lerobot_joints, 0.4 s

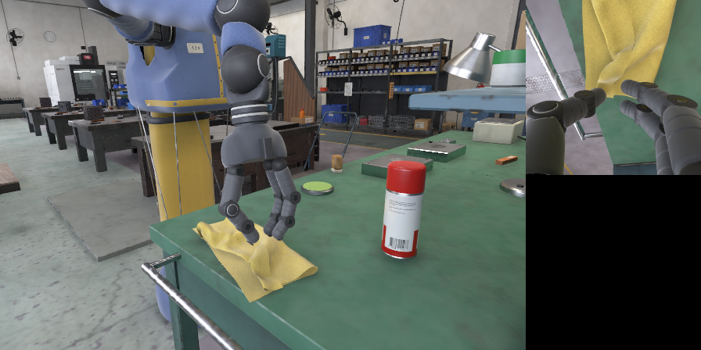R joints 91 34 -111 50 -65 9 32, 1035 -488 935, 17 -4 -99, 22 97 0, 18, tips 0 -21 176, 15 19 178, -15 20 178. Torso joints 794. Camera 1411 -822 1175, -71 64 -28, 67 74 -3
{"j1.pos": 91.1, "j2.pos": 34.0, "j3.pos": -111.5, "j4.pos": 50.0, "j5.pos": -65.5, "j6.pos": 8.6, "j7.pos": 32.3, "grip.pos": 12, "thumb_x.pos": 0.0, "thumb_y.pos": -21.4, "thumb_z.pos": 176.4, "index_x.pos": 15.2, "index_y.pos": 19.4, "index_z.pos": 177.8, "middle_x.pos": -15.2, "middle_y.pos": 19.7, "middle_z.pos": 177.8, "t1.pos": 794.0}

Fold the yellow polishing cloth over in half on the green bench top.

{"j1.pos": 91.8, "j2.pos": 37.2, "j3.pos": -109.5, "j4.pos": 62.1, "j5.pos": -70.8, "j6.pos": 9.4, "j7.pos": 39.2, "grip.pos": 12, "thumb_x.pos": 0.0, "thumb_y.pos": -21.3, "thumb_z.pos": 176.4, "index_x.pos": 15.2, "index_y.pos": 19.3, "index_z.pos": 177.8, "middle_x.pos": -15.2, "middle_y.pos": 19.6, "middle_z.pos": 177.7, "t1.pos": 794.2}
